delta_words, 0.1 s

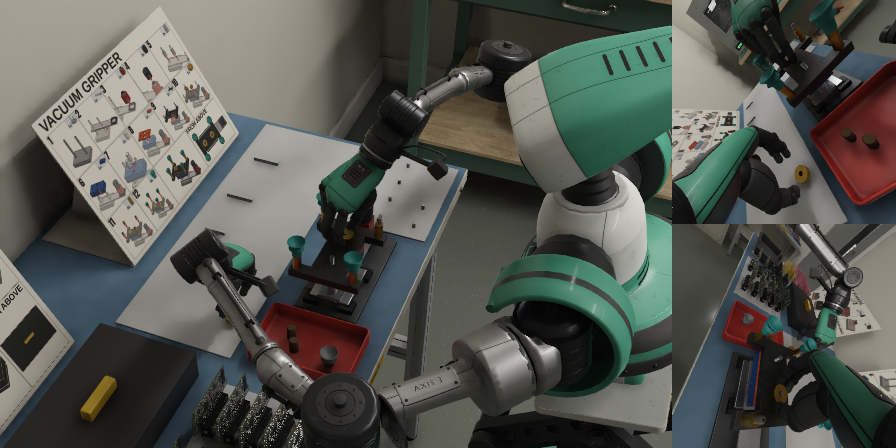R 22 1063 1179, -11 99 12, -73 0 -68, 18, tips 10 32 124, 24 65 125, 6 64 125, -9 40 58, -21 40 53. L -163 1115 1075, -15 99 7, -37 1 -93, 40, tips 15 -20 125, 24 -74 126, 6 -74 125, -10 -40 66, -21 -39 60. Base. Camera 1169, 0 66 75, 100 0 0

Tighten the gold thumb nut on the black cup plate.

R right 2 up 1 near 1 close 14t504506499i499498500m500497499r500501499l500500499 L right 1 tipaway 0t500500500i500501500m500500500r500500499l500500500 B500500500
